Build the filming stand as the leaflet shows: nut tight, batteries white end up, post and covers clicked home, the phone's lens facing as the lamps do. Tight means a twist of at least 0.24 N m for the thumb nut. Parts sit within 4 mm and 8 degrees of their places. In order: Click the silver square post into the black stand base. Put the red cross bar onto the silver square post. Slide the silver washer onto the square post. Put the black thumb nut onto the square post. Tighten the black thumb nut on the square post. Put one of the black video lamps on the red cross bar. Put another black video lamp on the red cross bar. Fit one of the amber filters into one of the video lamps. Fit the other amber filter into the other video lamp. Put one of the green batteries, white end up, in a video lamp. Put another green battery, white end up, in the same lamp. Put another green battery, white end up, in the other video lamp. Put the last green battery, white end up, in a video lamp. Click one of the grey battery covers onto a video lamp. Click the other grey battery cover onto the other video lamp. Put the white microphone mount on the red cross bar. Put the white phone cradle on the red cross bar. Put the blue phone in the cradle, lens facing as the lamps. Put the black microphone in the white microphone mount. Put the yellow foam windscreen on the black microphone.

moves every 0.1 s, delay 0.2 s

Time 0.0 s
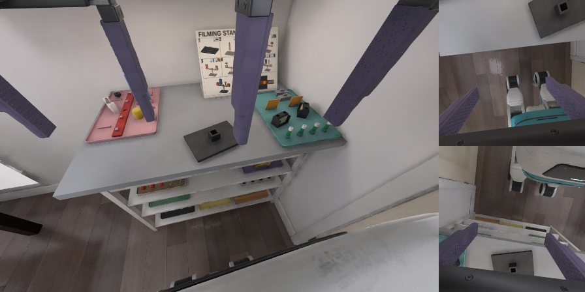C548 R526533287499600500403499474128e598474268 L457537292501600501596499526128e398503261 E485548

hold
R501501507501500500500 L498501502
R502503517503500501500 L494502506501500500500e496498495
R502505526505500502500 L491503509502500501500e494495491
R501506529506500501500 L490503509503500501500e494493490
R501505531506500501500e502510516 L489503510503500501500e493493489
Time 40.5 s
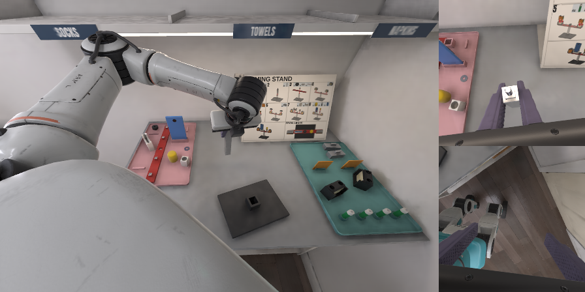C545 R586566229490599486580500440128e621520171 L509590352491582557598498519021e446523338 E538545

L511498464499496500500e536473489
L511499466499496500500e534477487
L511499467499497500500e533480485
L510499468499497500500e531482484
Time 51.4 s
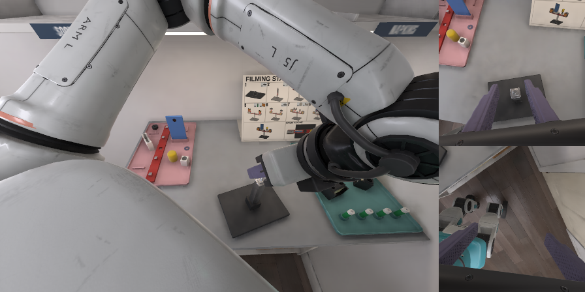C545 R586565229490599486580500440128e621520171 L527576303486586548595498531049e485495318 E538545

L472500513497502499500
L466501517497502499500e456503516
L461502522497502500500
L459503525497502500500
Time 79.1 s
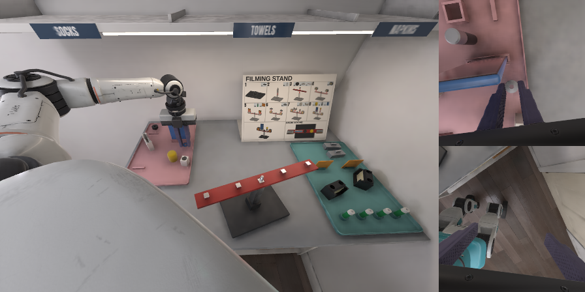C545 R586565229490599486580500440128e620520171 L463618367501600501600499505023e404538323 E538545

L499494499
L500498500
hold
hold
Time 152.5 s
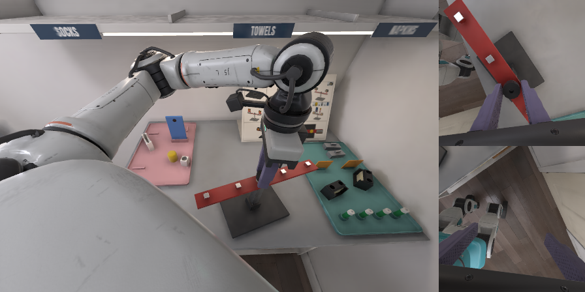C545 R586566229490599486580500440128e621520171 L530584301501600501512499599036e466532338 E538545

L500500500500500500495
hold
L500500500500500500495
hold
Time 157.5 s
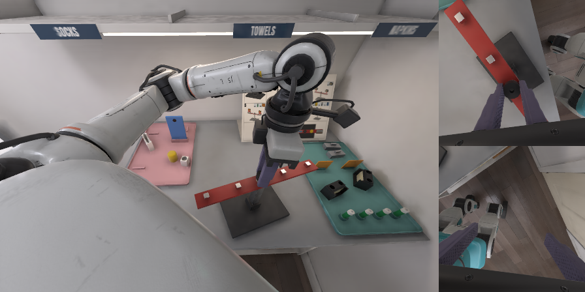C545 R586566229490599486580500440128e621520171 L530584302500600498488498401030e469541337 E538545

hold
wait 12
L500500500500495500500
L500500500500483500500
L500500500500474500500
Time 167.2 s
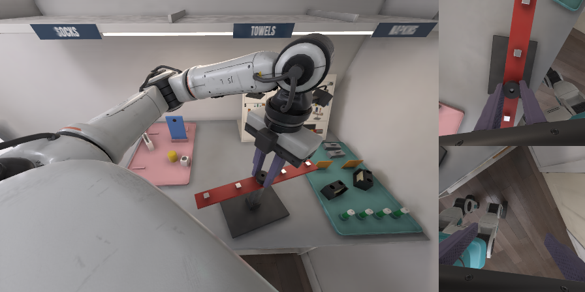C545 R586566229490599486580500440128e621520171 L529584301500600498553498415029e469541337 E538545

L500500500500539499500
L501500500500533499500
L501500500500518499500
hold
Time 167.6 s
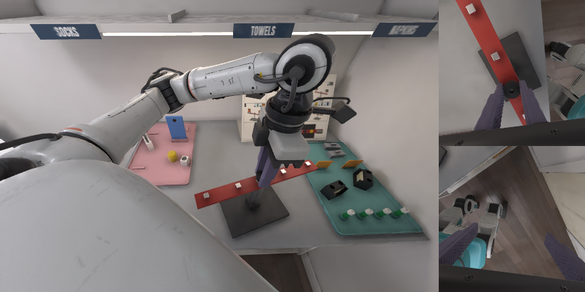C545 R586566229490599486580500440128e621520171 L530584301500600498497498400029e469542337 E538545

hold
L500500500500500500517
hold
hold
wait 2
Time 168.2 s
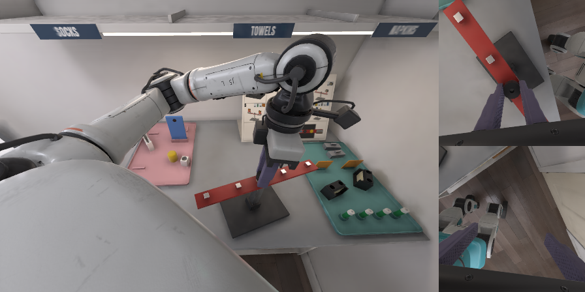C545 R586566229490599486580500440128e621520171 L530584301499600498488498401029e470542337 E538545

hold
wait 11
L500500500500495500500
L500500500500483500500
L500500500500474500500
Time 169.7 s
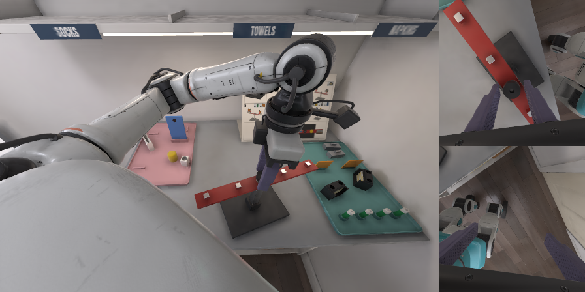C545 R586566229490599486580500440128e621520171 L530584301500600498489498401046e470542337 E538545

L500500500500470500500
L500500500500470500500
L500500500499470500500
L500500499499470500500
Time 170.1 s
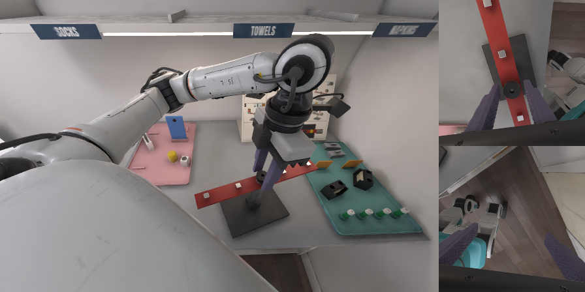C545 R586566229490599486580500440128e621520171 L530584302500600498528498404046e469542337 E538545

L500500499500470501500
L500500500500470501500
L500500500500470500500
L500500500500470500500
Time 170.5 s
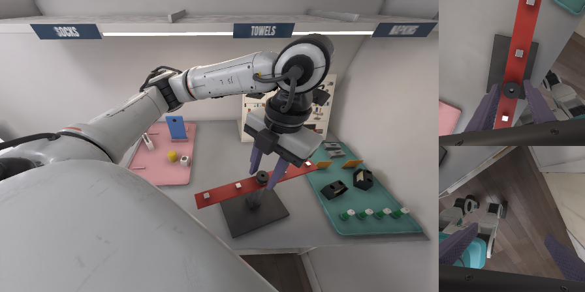C545 R586566229490599486580500440128e621520171 L529584301501600498568498426046e469541337 E538545

L500500499499470500500
L501500499499470500500
L500500500500470500500
L500500501500470500500
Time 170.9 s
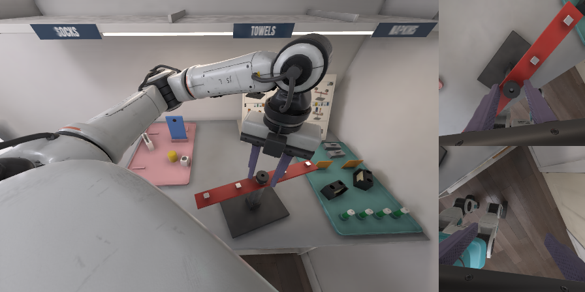C545 R586566229490599486580500440128e621520171 L529584301501600498594498465046e468541337 E538545

L500500501500469500500
L500500500500469500500
L500500500500470500500
L500500500500470500500
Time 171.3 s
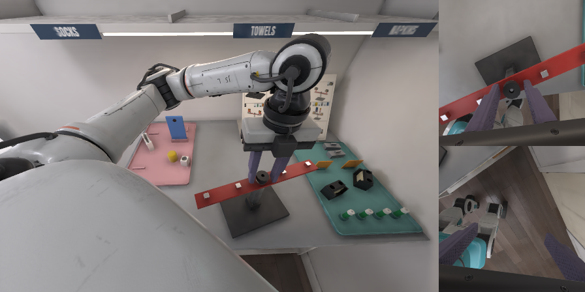C545 R586566229490599486580500440128e621520171 L529584301502600499599498511046e467540338 E538545

L500500500499470500500
L500500500499470500500
L500500500500470500500
L500500500500470500500
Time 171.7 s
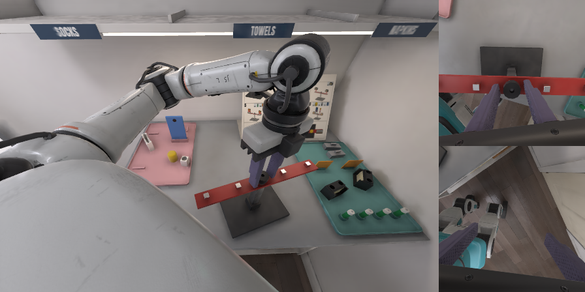C545 R586566229490599486580500440128e621520171 L529584300502600499584498554046e467539338 E538545

L500500500500470500500
L500500500500470501500
L500500500500470501500
L501500501500470500500
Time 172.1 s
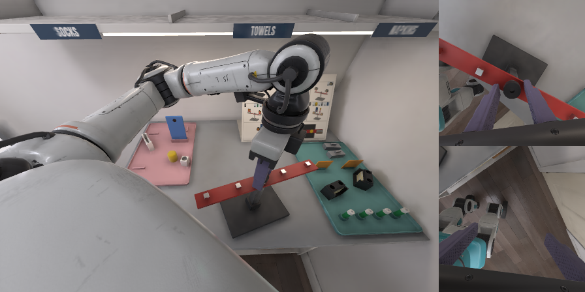C545 R586566229490599486580500440128e621520171 L529584300502600500551499586046e467539338 E538545

L500500501500475500500
L500500500500486500500
hold
L500500500
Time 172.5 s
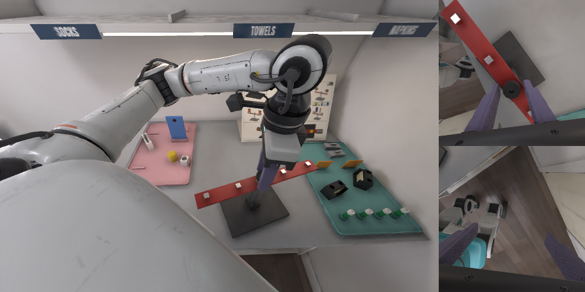C545 R586566229490599486580500440128e621520171 L530584300501600501513499599046e467538338 E538545

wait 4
L500500500500500500495
hold
hold
hold
L500500500500500500495
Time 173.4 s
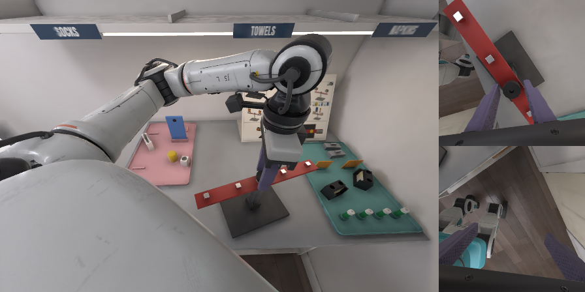C545 R586566229490599486580500440128e621520171 L530584300501600501512499599046e467537338 E538545

hold
L500500500500500500495
hold
L500500500500500500495
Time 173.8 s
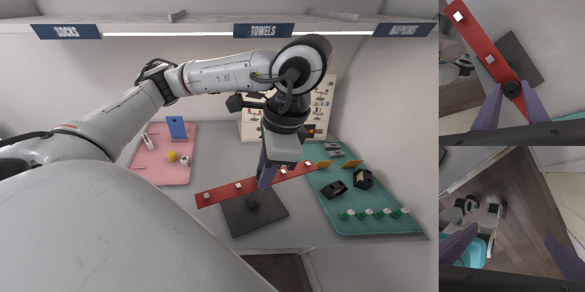C545 R586566229490599486580500440128e621520171 L530584300501600501512499599036e467537338 E538545

hold
L500500500500500500495
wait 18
L500500500500506500500
L500500500500522500500
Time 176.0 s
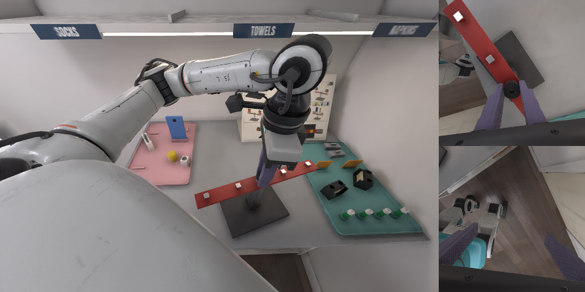C545 R586566229490599486580500440128e621520171 L530584300501600501512499599029e467537338 E538545

L500500500500534500500
L500500500500538499500
L500500500500539499500
L500500500500539500500
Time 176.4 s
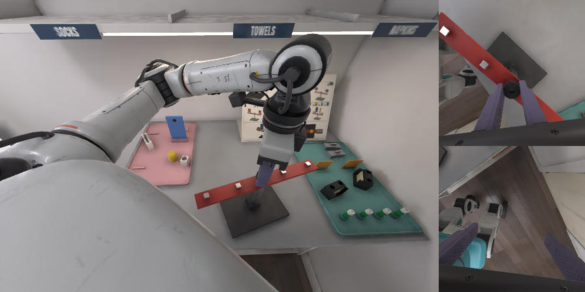C545 R586566229490599486580500440128e621520171 L529584300502600501540499592029e467538338 E538545

L500500500500539500500
L499500500500539499500
L500500500500539499500
L500500500501539500500
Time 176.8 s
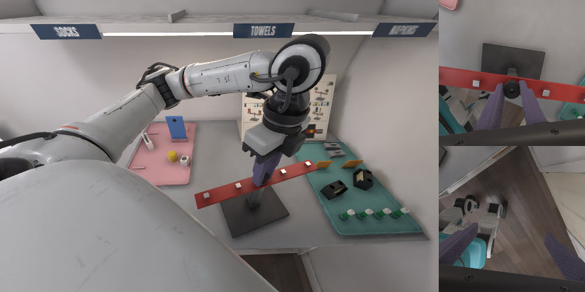C545 R586566229490599486580500440128e621520171 L529584301502600499585499553029e467540338 E538545

L500500500501539500500
L500500500500539499500
L500500500500539499500
L500500500500539499500
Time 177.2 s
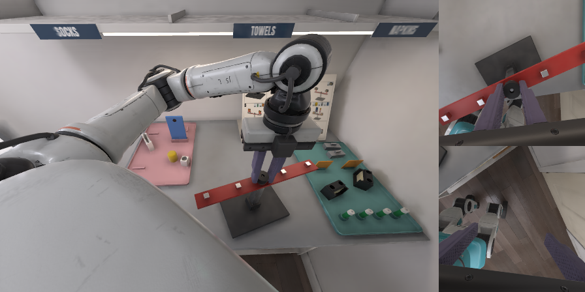C545 R586566229490599486580500440128e621520171 L529584301502600498600498496029e468541337 E538545

L500500500500539499500
L500500500500539499500
L500500500500539499500
L500500500500539499500
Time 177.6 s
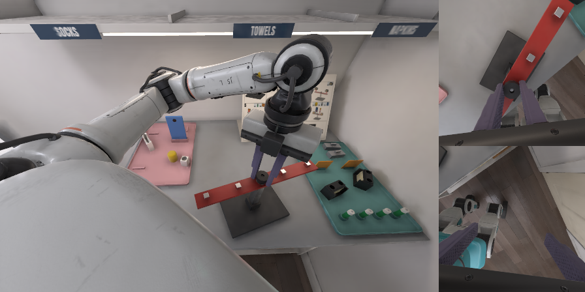C545 R586566229490599486580500440128e620520171 L529584301501600498580498441029e469542337 E538545

L500500500500539499500
L500500500500539499500
L500500500500539499500
L500500500500533499500
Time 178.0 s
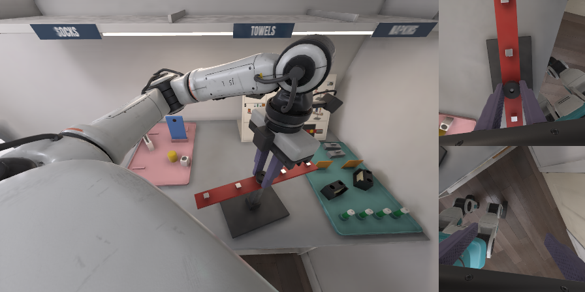C545 R586566229490599486580500440128e620520171 L529584301499600498533498406029e470543337 E538545

L500500500500518499500
hold
hold
L500500500500500500517
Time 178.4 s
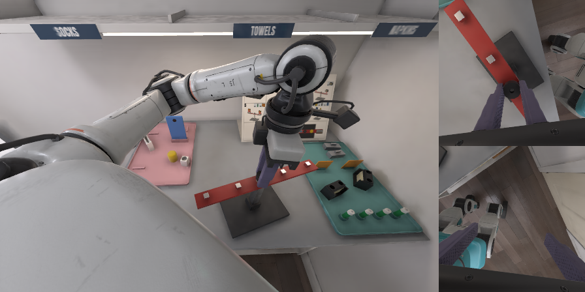C545 R586566229490599486580500440128e620520171 L530584301499600498488498401029e470544337 E538545

hold
hold
hold
hold
hold
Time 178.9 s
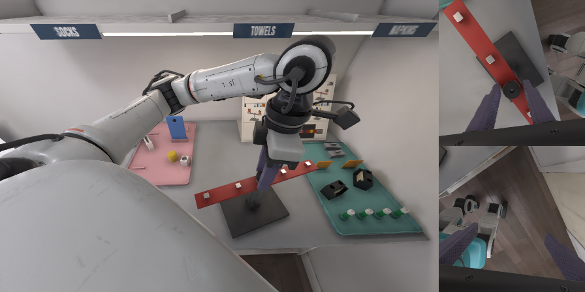C545 R586566229490599486580500440128e621520171 L530584301499600498488498401046e470544337 E538545

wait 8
L500500500500500500495
hold
hold
hold
L500500500500500500495
hold
L500500500500500500495
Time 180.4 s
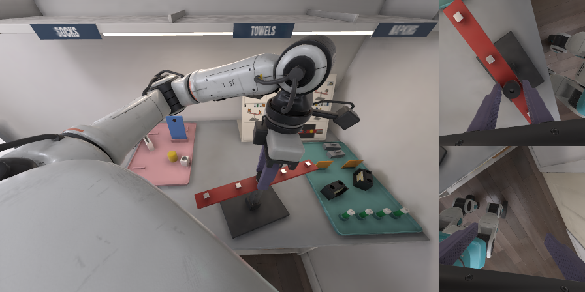C545 R586566229490599486580500440128e621520171 L530584302499600498488498401041e470544337 E538545

hold
L500500500500500500495
hold
L500500500500500500495
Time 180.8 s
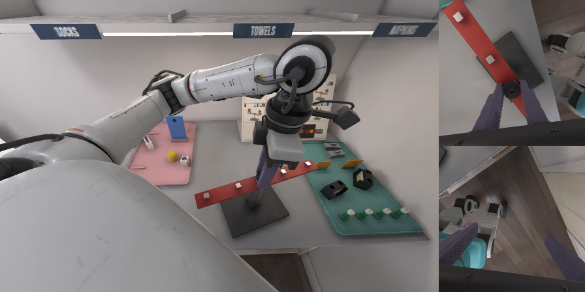C545 R586566229490599486580500440128e621520171 L530584302499600498488498401031e470544337 E538545

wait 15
L500500500500500500516
hold
hold
hold
hold
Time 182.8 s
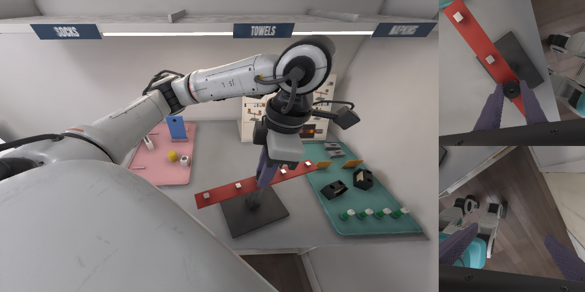C545 R586566229490599486580500440128e621520171 L530584302499600498488498401041e470544337 E538545

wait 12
L500500500500495500500
L500500500500483500500
L500500500500474500500
L500500500500470500500
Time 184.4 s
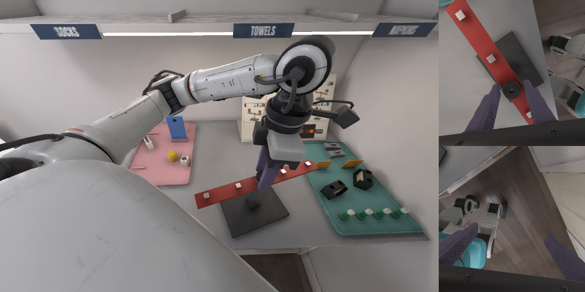C545 R586566229490599486580500440128e621520171 L530584302500600498499498400045e470543337 E538545

L500500500500470501500
L500500500500470501500
L500500500501470500500
L500500500501470500500
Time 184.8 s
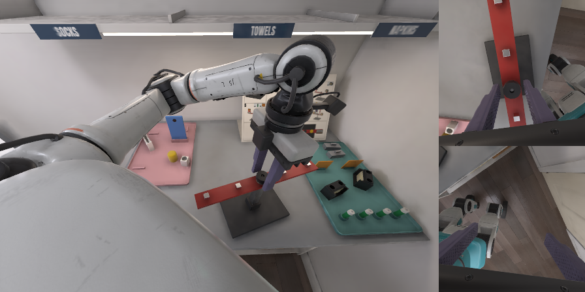C545 R586566229490599486580500440128e621520171 L529584301499600498538498408045e470543337 E538545

L500500500500470500500
L500500500500470500500
L500500500500469500500
L500500500500469500500
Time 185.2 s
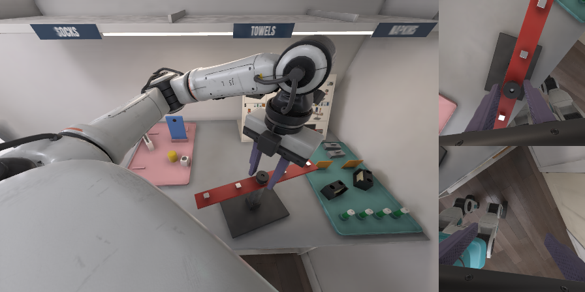C545 R586566229490599486580500440128e621520171 L529584301500600499576499435045e469542337 E538545

L500500500500470501500
L500500500500470501500
L500500500500470500500
L500500500500470500500
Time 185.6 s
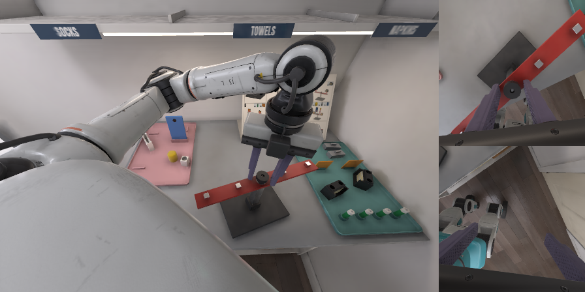C545 R586566229490599486580500440128e621520171 L529584301500600499597500476045e469542337 E538545

L500500500500470500500
L500500500500470500500
L500500500500470500500
L500500500500470501500
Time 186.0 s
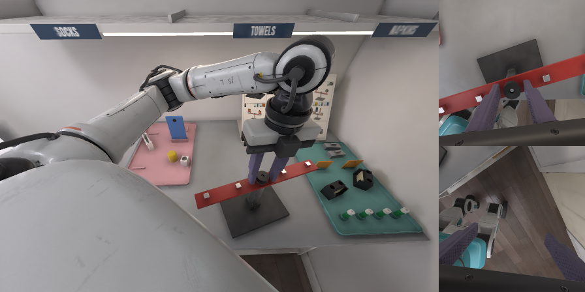C545 R586566229490599486580500440128e621520171 L529584301500600499597500522045e469541337 E538545

L500500500501470501500
L501500499501470500500
L501500499500470500500
L500500500500470500500
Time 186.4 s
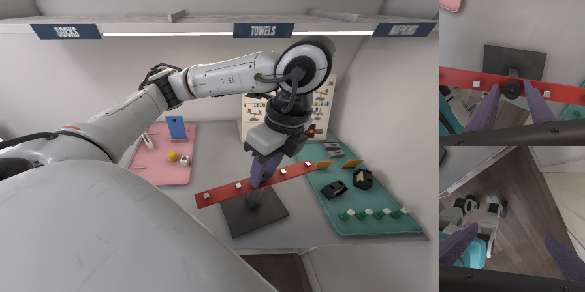C545 R586566229490599486580500440128e620520171 L529584301499600500577501564045e469540337 E538545

L500500501500470500500
L500500500500470500500
L499500500500470500500
L499500500501475500500
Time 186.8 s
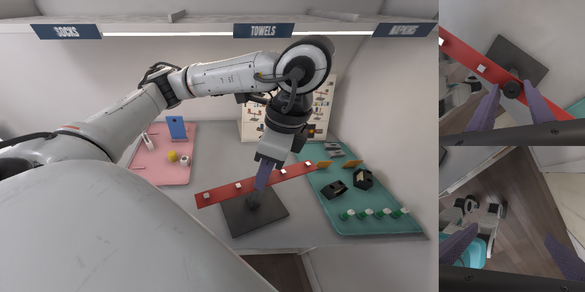C545 R586566229490599486580500440128e621520171 L529584300499600500541501591045e468539337 E538545

L500500500500486500500
hold
L500500500500500500500
L500500500
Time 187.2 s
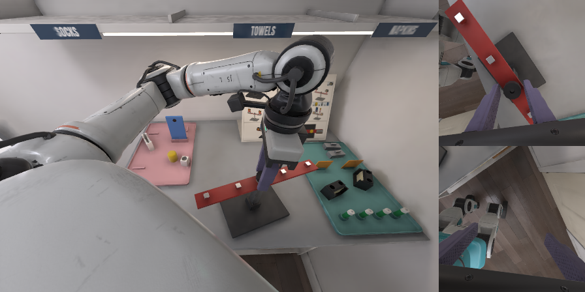C545 R586566229490599486580500440128e621520171 L529584300499600500512501599045e468539338 E538545

hold
hold
hold
L500500500500500500495
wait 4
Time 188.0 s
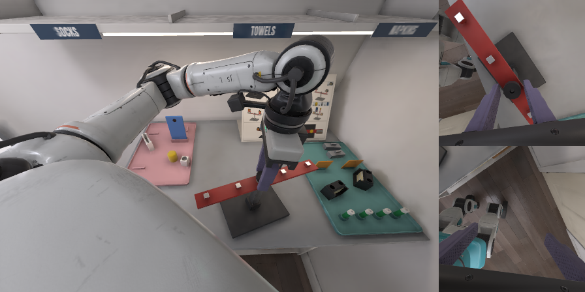C545 R586566229490599486580500440128e621520171 L529584300499600500512500599045e468539338 E538545

L500500500500500500495
hold
L500500500500500500495
hold
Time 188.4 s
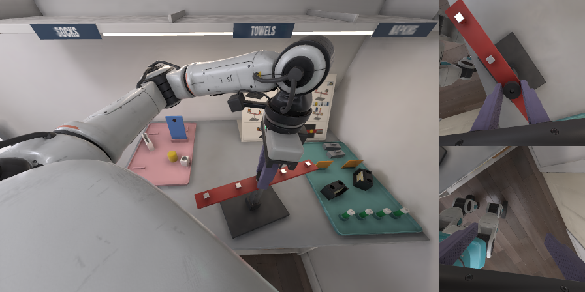C545 R586566229490599486580500440128e621520171 L529584300499600500512500599035e468539338 E538545

L500500500500500500495
hold
L500500500500500500495
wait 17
L500500500500502500500
L500500500500508500500
